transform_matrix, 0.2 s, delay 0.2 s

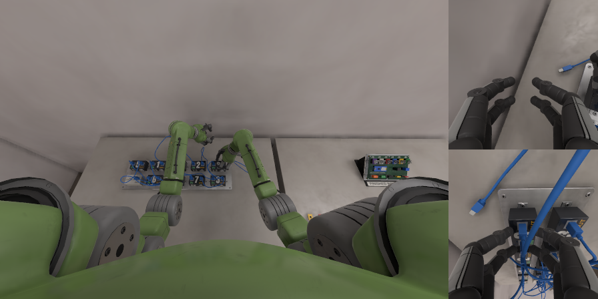R 449 21 71, -4 41 -91, -100 -2 4, 29, tips 19 -24 146, 18 22 146, -18 18 147, -18 -19 147. L 594 88 135, 47 -39 -79, -88 -32 -36, 27, tips 19 22 146, 18 -21 147, -18 -21 146, -18 21 147. Base. Head 0 60. Camera 99 0 838, 49 0 -87, 0 -100 0
right matrix: 0.000 -0.999 -0.039 0.449 -0.911 -0.016 0.413 0.021 -0.413 0.036 -0.910 0.071; gripper: 0.029; thumb: 0.019 -0.024 0.146; index: 0.018 0.022 0.146; middle: -0.018 0.018 0.147; ring: -0.018 -0.019 0.147
left matrix: 0.119 -0.876 0.468 0.594 -0.863 -0.324 -0.387 0.088 0.491 -0.358 -0.795 0.135; gripper: 0.027; thumb: 0.019 0.022 0.146; index: 0.018 -0.021 0.147; middle: -0.018 -0.021 0.146; ring: -0.018 0.021 0.147
base: 0.000 0.000 0.000
head: -0.001 1.052

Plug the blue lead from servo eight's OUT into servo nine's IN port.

right matrix: 0.000 -0.999 -0.039 0.456 -0.910 -0.016 0.413 0.009 -0.414 0.035 -0.910 0.094; gripper: 0.055; thumb: 0.019 -0.039 0.147; index: 0.018 0.037 0.147; middle: -0.018 0.037 0.147; ring: -0.018 -0.037 0.147
left matrix: 0.119 -0.876 0.468 0.594 -0.863 -0.324 -0.386 0.088 0.490 -0.358 -0.795 0.135; thumb: 0.019 0.021 0.146; index: 0.018 -0.022 0.147; middle: -0.018 -0.021 0.147
head: -0.003 1.053
